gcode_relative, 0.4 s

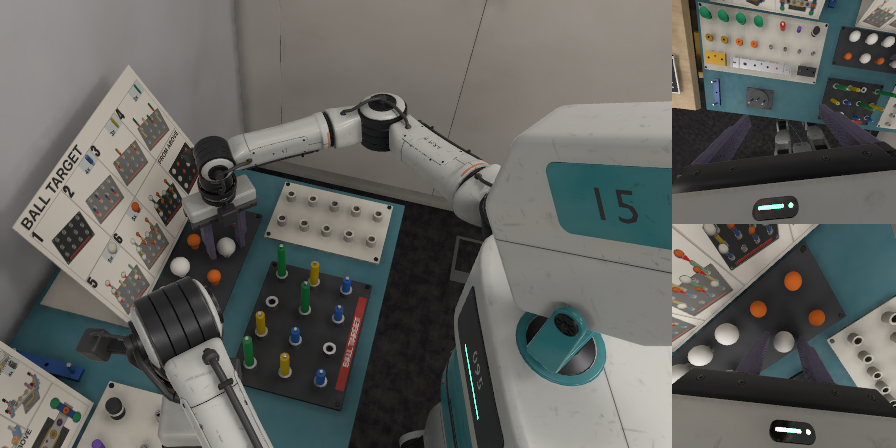R 509 -430 886, 0 0 -100, -88 -48 0, 52. L 470 59 1216, 0 0 -100, 0 -100 0, 128. Camera 374 313 1949, -7 -60 -80, -100 4 6

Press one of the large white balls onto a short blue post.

T1 G91 G1 X0.2 Y0.3 Z-2.7 A0.0 B0.0 C0.0 S11.8
